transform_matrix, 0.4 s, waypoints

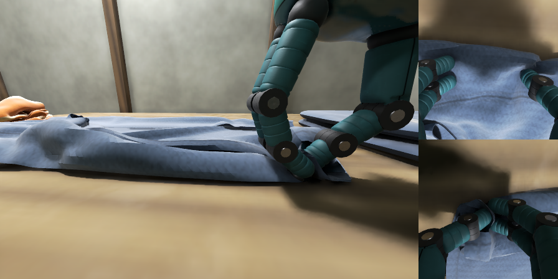R 295 -42 836, -1 10 -100, -10 99 10, 0, tips 0 -5 141, 12 8 144, -12 8 143. L 283 387 839, 1 -1 -100, -7 100 -1, 70, tips 0 44 146, 12 -43 147, -12 -43 146. Base. Head 10 15. Camera 178 16 879, 95 17 -26, 17 -98 0
right matrix: -0.995 -0.097 -0.005 0.295 -0.097 0.990 0.099 -0.042 -0.004 0.099 -0.995 0.836; gripper: 0.000; thumb: 0.000 -0.005 0.141; index: 0.012 0.008 0.144; middle: -0.012 0.008 0.143
left matrix: -0.997 -0.074 0.006 0.283 -0.075 0.997 -0.008 0.387 -0.005 -0.008 -1.000 0.839; gripper: 0.070; thumb: 0.000 0.044 0.146; index: 0.012 -0.043 0.147; middle: -0.012 -0.043 0.146
base: 0.000 0.000 0.000
head: 0.176 0.263

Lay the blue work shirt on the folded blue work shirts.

right matrix: -0.995 -0.097 -0.005 0.295 -0.097 0.990 0.099 -0.048 -0.004 0.099 -0.995 0.839; thumb: 0.000 0.015 0.128; index: 0.012 -0.009 0.135; middle: -0.012 -0.010 0.135
left matrix: -0.997 -0.074 0.001 0.282 -0.074 0.997 0.000 0.388 -0.001 0.000 -1.000 0.835; gripper: 0.069; index: 0.012 -0.042 0.147; middle: -0.012 -0.042 0.147
